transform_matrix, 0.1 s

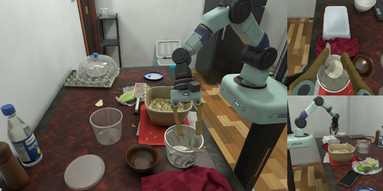R 366 204 924, 1 65 -76, 96 -21 -17, 34. Camera 534 583 1281, -8 -85 -51, -100 10 -1
matrix: 0.272 0.962 0.010 0.366 0.733 -0.214 0.646 0.204 0.624 -0.169 -0.763 0.924; gripper: 0.034

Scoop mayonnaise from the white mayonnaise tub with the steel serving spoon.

matrix: 0.184 0.977 -0.111 0.361 0.718 -0.056 0.694 0.206 0.671 -0.207 -0.712 0.915
